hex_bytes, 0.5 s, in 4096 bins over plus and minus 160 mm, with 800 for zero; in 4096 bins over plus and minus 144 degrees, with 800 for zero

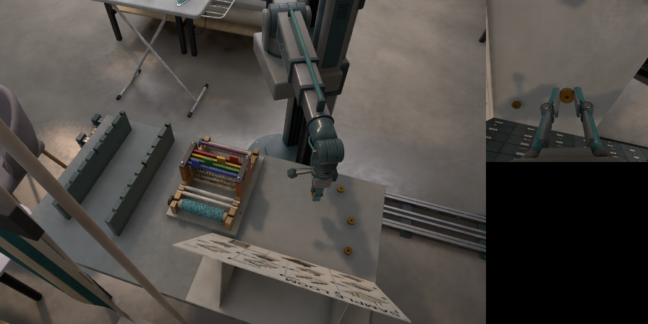R 236 1003 603, 0 100 0, -5 0 100, 24. Base. Camera 1109, -1 81 59, 100 1 0

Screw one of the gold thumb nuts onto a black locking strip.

C548D85998018026C2FFD800800800
